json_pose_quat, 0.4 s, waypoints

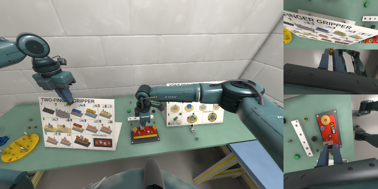R 433 27 142, 0 0 -100, -98 -21 0, 13. L 393 349 329, 0 0 -100, -1 -100 0, 12. Base. Head 5 38. Camera 115 8 594, 78 7 -62, 9 -100 0
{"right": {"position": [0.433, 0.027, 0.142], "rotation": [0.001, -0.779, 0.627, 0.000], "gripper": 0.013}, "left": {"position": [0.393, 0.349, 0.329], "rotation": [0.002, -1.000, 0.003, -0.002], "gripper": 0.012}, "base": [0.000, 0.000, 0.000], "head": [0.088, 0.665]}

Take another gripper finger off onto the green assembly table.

{"right": {"position": [0.458, -0.115, 0.158], "gripper": 0.000}, "left": {"gripper": 0.000}}
